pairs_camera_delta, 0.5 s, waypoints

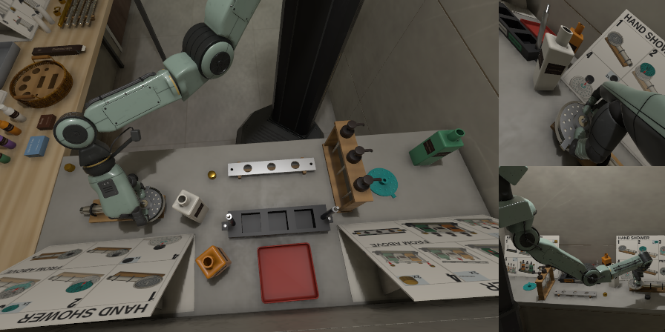R -302 114 642, 3 39 92, 32 87 -37, 17, tips 22 30 129, 23 81 130, 8 52 79, -13 49 71. Base. Camera 1468, -3 -39 -92

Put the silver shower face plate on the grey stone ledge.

position x=-1 y=-12 z=-29 rotation rx=-0.1 ry=+0.0 rz=+0.0 grip=-14 thumb thumb_x=+1 thumb_y=+10 thumb_z=-4 index index_x=+2 index_y=-11 index_z=-5 middle middle_x=+0 middle_y=+2 middle_z=-4 ring ring_x=+0 ring_y=+3 ring_z=-3 | base forward=+0 left=+0 turn_left=+0.0
